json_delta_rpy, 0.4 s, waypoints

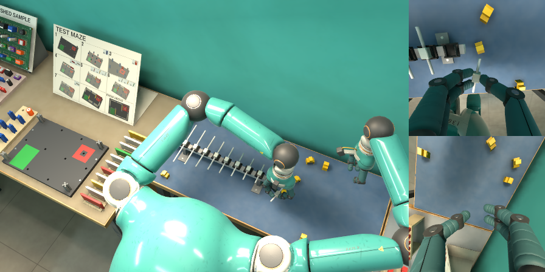R 481 -356 168, 0 0 -100, 93 38 0, 24, tips 0 -21 146, 12 20 147, -12 20 147. L 353 -158 89, 1 0 -100, -15 -99 0, 8, tips 0 12 145, 12 -14 146, -12 -12 146. Base. Camera -244 -263 1262, 49 30 -82, 45 -89 -5

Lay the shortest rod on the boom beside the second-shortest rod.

{"right": {"position": {"x": 0.1, "y": 0.1, "z": 0.0}, "thumb": {"thumb_x": 0.0, "thumb_y": 0.1, "thumb_z": -0.1}, "index": {"index_x": 0.0, "index_y": 0.1, "index_z": -0.1}, "middle": {"middle_x": 0.0, "middle_y": 0.1, "middle_z": -0.1}}, "left": {"position": {"x": 48.1, "y": 37.6, "z": 16.1}, "rotation": {"roll": -0.2, "pitch": 0.3, "yaw": 8.8}, "grip": 0.00, "thumb": {"thumb_x": 0.0, "thumb_y": -4.7, "thumb_z": -1.9}, "index": {"index_x": 0.0, "index_y": 4.0, "index_z": -1.2}, "middle": {"middle_x": 0.0, "middle_y": 4.4, "middle_z": -1.5}}, "base": {"forward": -0.2, "left": -0.2, "turn_left": 0.0}}
